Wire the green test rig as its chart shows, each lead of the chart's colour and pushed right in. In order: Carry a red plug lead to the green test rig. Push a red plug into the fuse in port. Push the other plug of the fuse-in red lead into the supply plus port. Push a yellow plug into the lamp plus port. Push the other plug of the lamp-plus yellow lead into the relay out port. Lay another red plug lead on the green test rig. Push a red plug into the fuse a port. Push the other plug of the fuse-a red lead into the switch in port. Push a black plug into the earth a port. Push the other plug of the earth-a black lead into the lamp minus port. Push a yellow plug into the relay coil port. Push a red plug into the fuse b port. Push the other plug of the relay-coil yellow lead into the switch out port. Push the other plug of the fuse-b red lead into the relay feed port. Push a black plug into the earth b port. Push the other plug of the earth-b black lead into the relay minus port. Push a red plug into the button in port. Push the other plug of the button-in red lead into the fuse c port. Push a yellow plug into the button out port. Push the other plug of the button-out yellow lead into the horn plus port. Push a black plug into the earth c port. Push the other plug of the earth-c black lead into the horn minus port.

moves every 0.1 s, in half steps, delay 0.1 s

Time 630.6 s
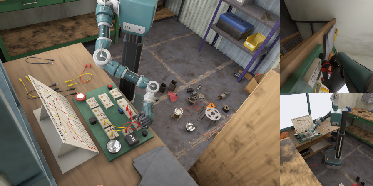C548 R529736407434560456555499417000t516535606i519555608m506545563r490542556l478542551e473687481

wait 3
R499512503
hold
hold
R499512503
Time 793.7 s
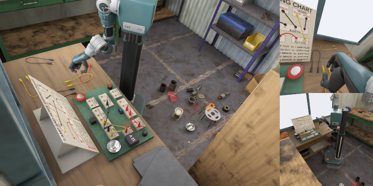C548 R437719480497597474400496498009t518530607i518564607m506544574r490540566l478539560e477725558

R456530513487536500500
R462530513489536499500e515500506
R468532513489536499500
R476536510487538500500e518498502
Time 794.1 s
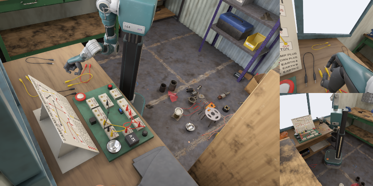C548 R427725482490594468403497523009t518530607i518565607m506544574r490540566l478539560e480724560

R486542507488538502500e508498506
R492548503488536502500e494500513
R499564503487532505500e481500525
R503574503487528506500e471500533
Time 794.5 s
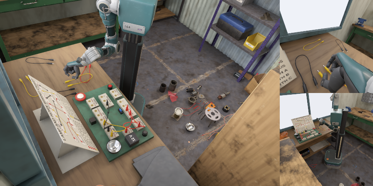C548 R424734483480591463412500548009t518530607i518565607m506544574r490540566l478539560e482724561

R504564505490520508500e467500528
R505544502493514504500e470500519
R504522501
hold
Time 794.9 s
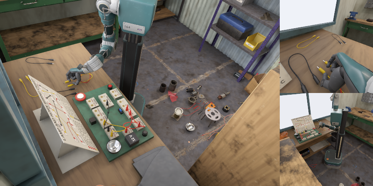C548 R424746484471587461419500559009t518530607i518564607m506544574r490540566l478539560e476724567

hold
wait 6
R503502501
R503506501e485500505
R503508501e477500506
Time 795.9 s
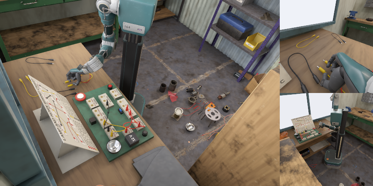C548 R424747483471588461419500559009t518530607i518565607m506544574r490540566l478539560e475724567

R502508499e474500505
R502508499
R501508497
R504508499
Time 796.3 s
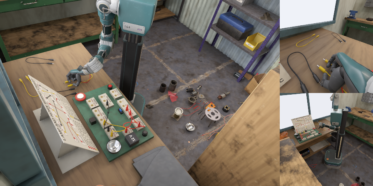C548 R424749483471587461419500559009t518530607i518564607m506544574r490540566l478539560e471724568

R504508499
R502510499e494500502
R502510499500502500500
R501498502500500500500t499500500
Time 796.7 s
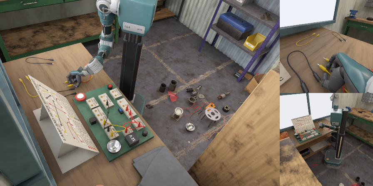C548 R424750483471587461419500559009t518530607i518564607m506544574r490540566l478539560e471724568

hold
hold
hold
hold
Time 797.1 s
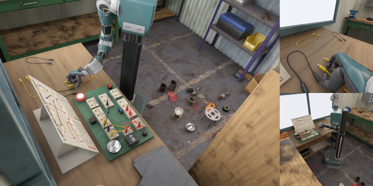C548 R424750483471588461419500559009t517530607i518564607m506544574r490540566l478539560e471724568

hold
hold
R500500500500502500500
R497502499
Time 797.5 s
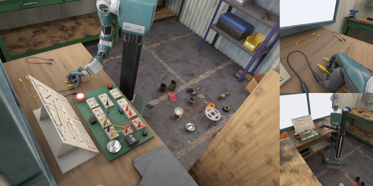C548 R424750483471587461419500559009t517530607i518564607m506544574r490540566l478539560e471724568

R497502497
hold
R499500498
R497502499
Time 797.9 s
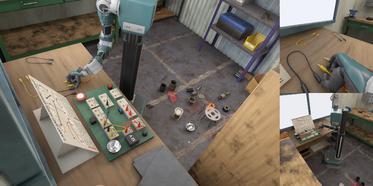C548 R423751483471588461420500560009t517530607i518564607m506544574r490540566l478539560e471724567

R497502497
R495502498e483500499
R495500498e473500501
R496502499e473498503
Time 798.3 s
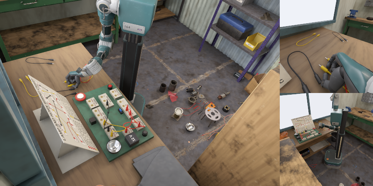C548 R423751482471587461420500560009t517530607i518564607m506544574r490540566l478539560e470724566

hold
hold
hold
hold
